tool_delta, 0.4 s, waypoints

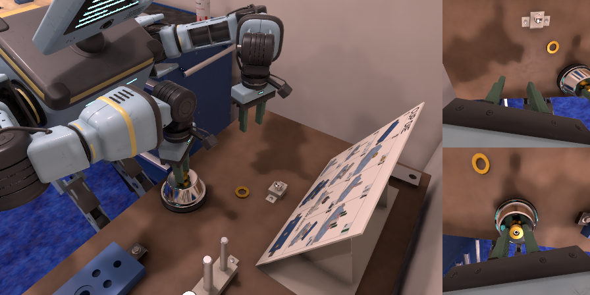R -96 553 540, 0 100 0, -27 0 -96, 27. L 82 501 677, 0 100 0, -79 0 -61, 46. Base. Camera 638, 0 66 75, 100 0 0

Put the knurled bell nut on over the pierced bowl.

R499500502500500573494 L500500500500500499500 B500500500
